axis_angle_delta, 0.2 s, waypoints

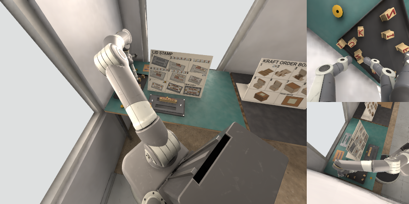R 694 -227 63, 2 14 -99, -99 13 0, 32, tips 0 -29 176, 30 125 157, 0 27 178, -30 124 157. Base. Head -42 54. Camera -6 107 679, 43 -40 -81, -68 -74 0

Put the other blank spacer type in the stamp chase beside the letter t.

position: 0.0 0.0 -1.2; rotation: -0.50 -0.86 -0.14 0.3; gripper: 3.2; thumb: 0.0 0.1 0.0; index: 0.0 0.0 0.0; middle: 0.0 -0.1 0.0; ring: 0.0 0.0 0.0
base: 0.0 0.0 0.0
